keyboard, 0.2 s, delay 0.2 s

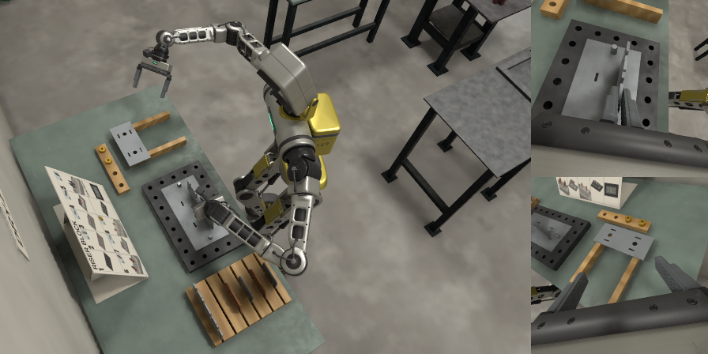R -282 1498 1249, -27 64 -72, -94 0 34, 108. L -51 1586 816, -37 71 60, 85 -1 53, 7. Base. Camera 1658, 10 86 51, 99 -12 0

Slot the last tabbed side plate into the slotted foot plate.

L> d1 r2 s1 z10
